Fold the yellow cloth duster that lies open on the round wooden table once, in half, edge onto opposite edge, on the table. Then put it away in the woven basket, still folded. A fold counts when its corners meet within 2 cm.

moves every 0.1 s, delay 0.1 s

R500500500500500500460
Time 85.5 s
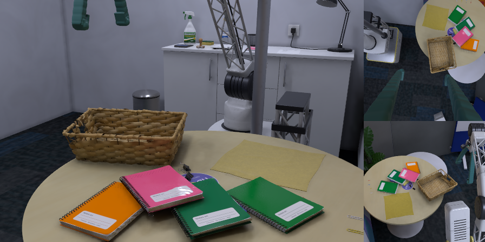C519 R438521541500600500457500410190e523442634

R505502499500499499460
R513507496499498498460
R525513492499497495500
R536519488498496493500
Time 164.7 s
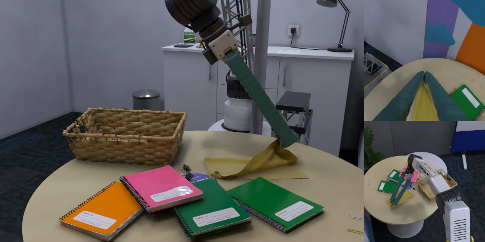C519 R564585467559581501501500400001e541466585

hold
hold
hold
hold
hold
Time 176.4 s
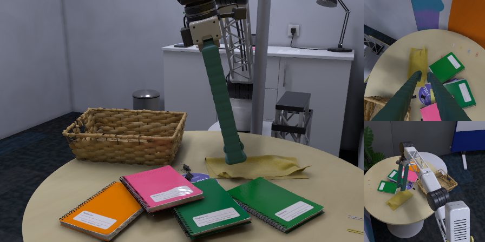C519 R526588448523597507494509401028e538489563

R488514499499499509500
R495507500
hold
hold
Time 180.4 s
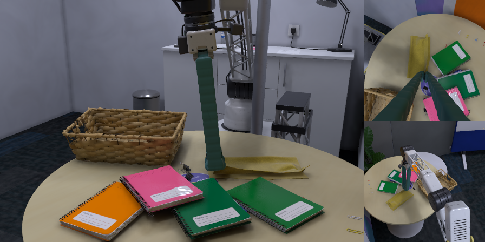C519 R516595451513599506494507400000e540482568

R500502500
hold
hold
hold
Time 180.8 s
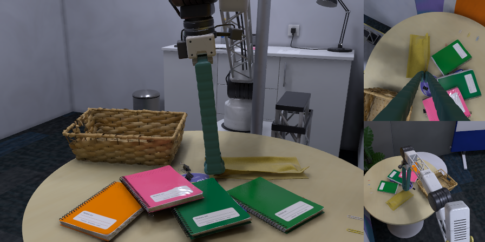C519 R516597451513599506494507400000e539483567

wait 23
R500500500
R499500499
R498501498
R498501498
R499502498
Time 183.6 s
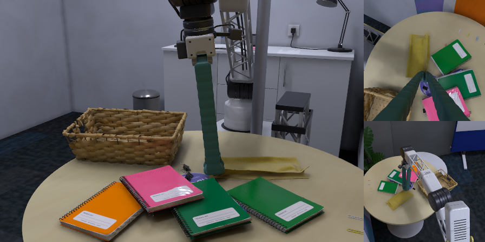C519 R515597450512599506494507400000e539483567

R499502498500499500500
hold
R500501500500500500520
hold
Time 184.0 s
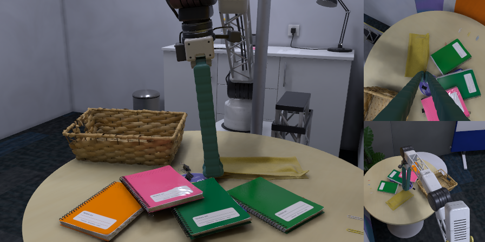C519 R515598449512599506495507400000e539485566

hold
hold
hold
hold
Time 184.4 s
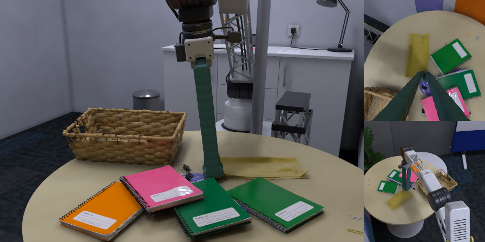C519 R515598449513599506494507400006e539485566

hold
hold
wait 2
R500489500
R501480502500501500500
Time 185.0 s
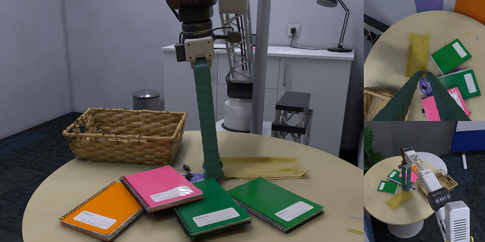C519 R515598449512599506494507400020e539485566

R506478512501507500500
R511483522502513501500
R513493527503515502500
R512506525503515502500
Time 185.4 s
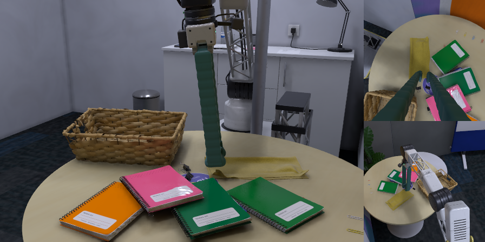C519 R517590454513599506484508402020e541479571

R506516515503509502500
R501516503502503502500
R497512494
R494504490500500501500
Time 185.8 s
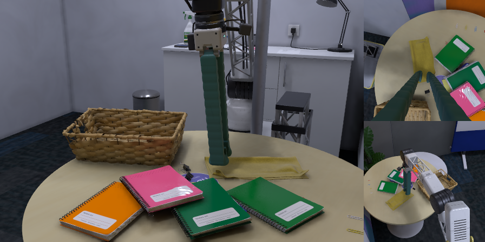C519 R521595460511599508471511405020e544474575

R493500489
R494502488
R494504490
R495504491
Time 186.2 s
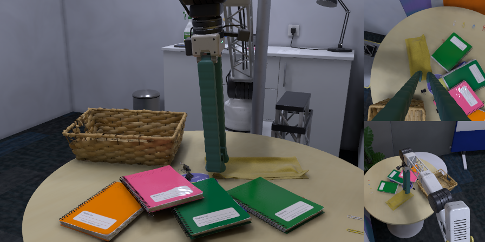C519 R518597456510599508470511405020e542479570

R497504494
R499505497
hold
R500500500
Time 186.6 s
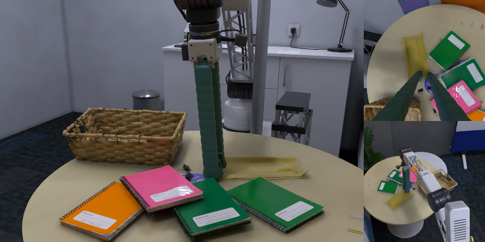C519 R516599453510599508470511405020e541482568

hold
hold
R501491501500500499480
R505481501500499498500
R517475501499495494500
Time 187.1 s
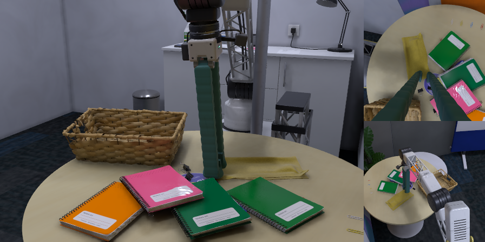C519 R517598453510599508471511405020e541482568

R531476501498492489500
R539484502498490486500
R541492502498489485500
R543496502498489484500
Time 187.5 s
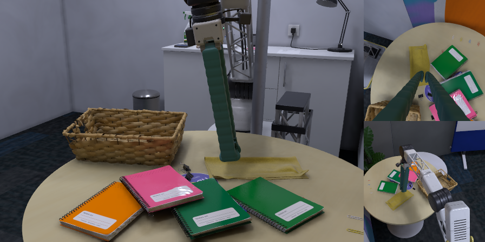C519 R528589453521597507482511402002e541480570

R543495502498489483500
R542495502498489483500
R543496502498489483500
R543496502497489483500
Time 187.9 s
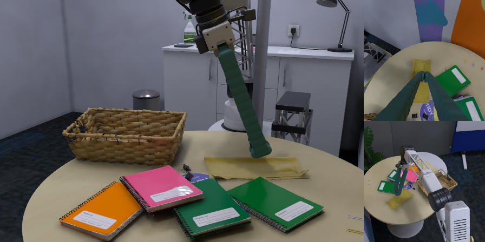C519 R546587453540591508500509400000e540482568

R542498502498490483500
R539509502498490484500
R535522501498491486500
R522524500499495491500
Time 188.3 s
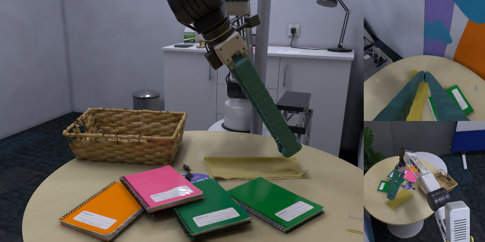C519 R563587453557581512517503402000e539487563

R509520499
R505513498
R506507497
R507504497
